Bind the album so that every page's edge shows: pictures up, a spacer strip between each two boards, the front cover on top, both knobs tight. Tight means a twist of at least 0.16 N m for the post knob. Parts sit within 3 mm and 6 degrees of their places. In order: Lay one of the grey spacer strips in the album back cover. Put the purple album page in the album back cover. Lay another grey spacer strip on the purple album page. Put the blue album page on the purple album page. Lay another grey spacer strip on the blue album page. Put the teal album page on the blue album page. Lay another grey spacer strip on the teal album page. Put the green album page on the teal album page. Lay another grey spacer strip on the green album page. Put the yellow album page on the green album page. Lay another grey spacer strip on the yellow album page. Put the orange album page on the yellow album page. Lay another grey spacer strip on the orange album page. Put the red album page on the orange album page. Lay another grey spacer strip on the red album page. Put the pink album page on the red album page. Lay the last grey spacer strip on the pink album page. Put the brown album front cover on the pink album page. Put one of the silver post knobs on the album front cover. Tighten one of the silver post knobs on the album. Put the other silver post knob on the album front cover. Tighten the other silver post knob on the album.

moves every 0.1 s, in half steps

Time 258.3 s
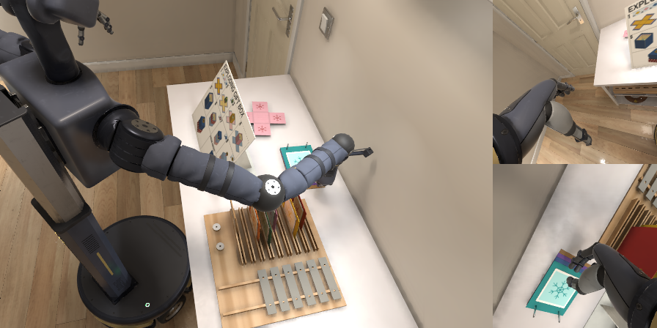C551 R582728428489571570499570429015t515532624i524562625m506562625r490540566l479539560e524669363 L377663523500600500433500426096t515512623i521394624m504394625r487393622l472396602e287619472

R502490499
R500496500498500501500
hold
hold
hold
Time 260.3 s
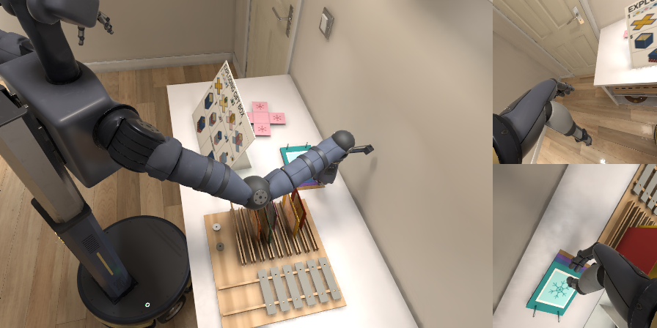C551 R583727427489572568499569427015t515532624i524562625m506562625r490540566l479539560e518685374 L377663523500600500433500426096t515512623i521394624m504394625r487393622l472396602e287619472

R502496485499494498500t500492500i500508500m500508500
R504496470499490496500
R505494455496486493500
R508490437493480490500
R509488426493476490500
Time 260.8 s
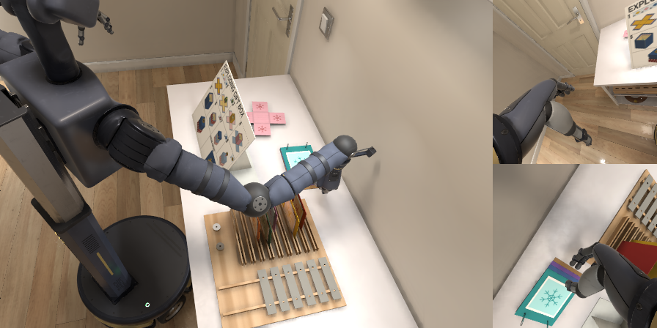C551 R584725418486575565511566426031t515524624i524570625m506570625r490540566l479539560e518685366 L377663523500600500433500426096t515512623i521394624m504394625r487393622l472396602e287619472

R513488417492472488500
R516490414492470486500
R516488412492470486500
R514488412492470486500
R512490419492470486500
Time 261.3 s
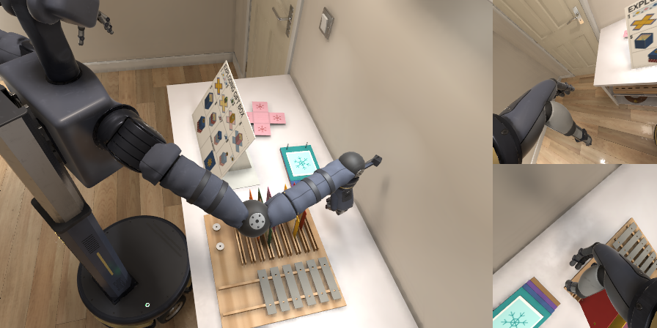C551 R587723394480582554539557428031t515524624i524570625m506570625r490540566l479539560e516680349 L377663523500600500433500426096t515512623i521394624m504394625r487393622l472396602e287619472

R511494424492472486500
R508496429492472486500
R507498433492470486500
R508498435492470486500
R508498437492470486500
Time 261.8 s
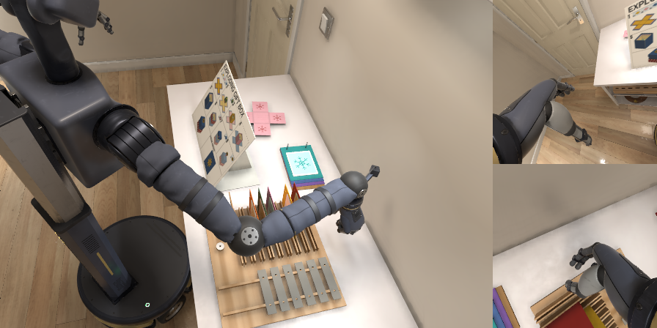C551 R590722375478588542564545438031t515524624i524570625m506570625r490540566l479539560e511674335 L377663523500600500433500426096t515512623i521394624m504394625r487393622l472396602e287619472

R507498439492470486500
R507498439492472486500
R503498439492472486500
R497502440492470486500
R484504444492470486500
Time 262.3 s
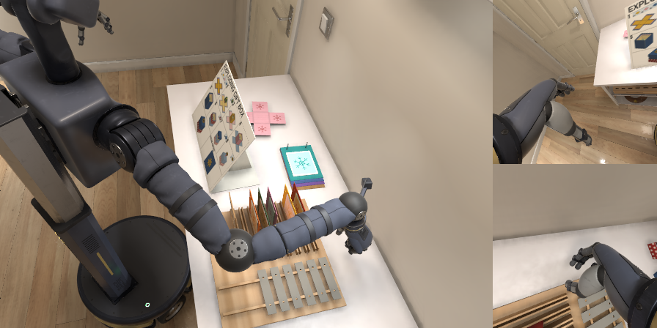C551 R591722358480594529584532456031t515524624i524570625m506570625r490540566l479539560e504670324 L377663523500600500433500426096t515512623i521394624m504394625r487393622l472396602e287619472

R466506450492470488500
R447506455492470486500
R434506459492472486500
R424508460490472486500
R421508459490470486500
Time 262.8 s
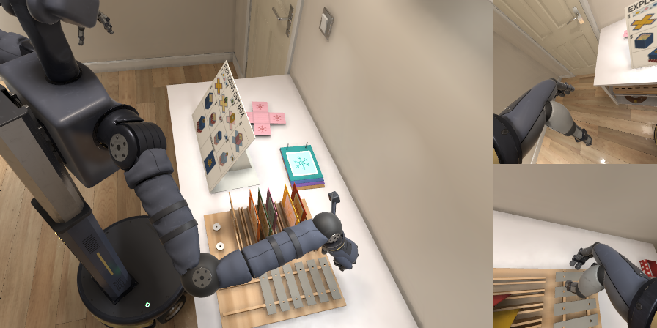C551 R577724346486598516596517479031t515524624i524570625m506570625r490540566l479539560e485681313 L377663523500600500433500426096t515512623i521394624m504394625r487393622l472396602e287619472

R421508459492470488500
R420508461492470488500
R420510463492470488500e397512476
R420510461492470488500
R415510460492472488500e392526501
